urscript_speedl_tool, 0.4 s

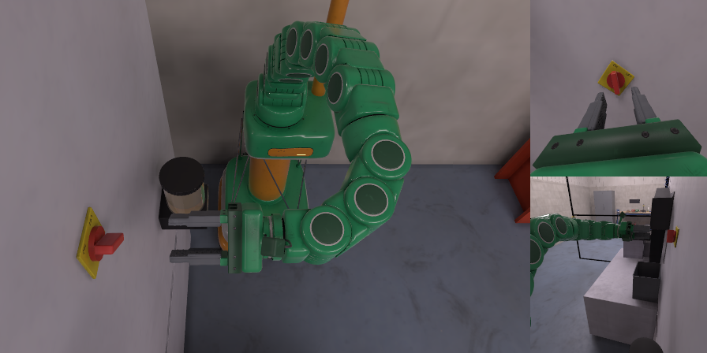R -90 538 262, -100 0 -5, -3 -72 70, 45. Camera 1850, 6 82 57, 100 -7 0

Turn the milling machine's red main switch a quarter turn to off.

speedl(in_tool([-0.021, -0.018, 0.185, -0.01, 0.01, 0.04]), a=5)
rq_move(132)
